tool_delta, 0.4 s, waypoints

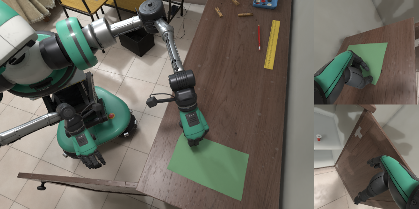R -309 753 205, 0 100 0, 42 0 -91, 96, tips 15 -12 123, 21 106 124, 4 106 125, -13 107 122, -28 104 102. L 55 635 209, 0 100 -2, -33 2 94, 6, tips 15 -32 125, 16 -62 125, 6 -44 75, -10 -40 66, -21 -39 60. Camera 1454, -7 88 48, 100 8 0

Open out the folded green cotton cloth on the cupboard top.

R500500500 L500500499500500500501t500500500i500500500m500500500r500500500l500500500
